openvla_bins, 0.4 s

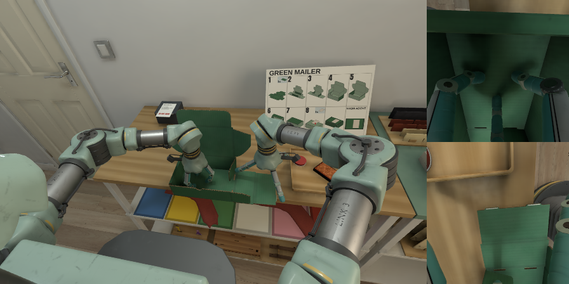R 208 131 811, 22 72 66, -71 58 -39, 142, tips 0 -109 127, 92 54 133, -104 59 120. L -56 147 860, 11 71 69, -35 -62 70, 48, tips 0 33 147, 26 -17 146, -26 -17 146. Base. Camera 1506, -11 -72 -69

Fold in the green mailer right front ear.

165 154 84 127 129 127 254 128 128 128 128 128 128 135 125 139 128 128 128 128 128 128 117 128 127 128 129 129 128 127 129 128 128 128 128
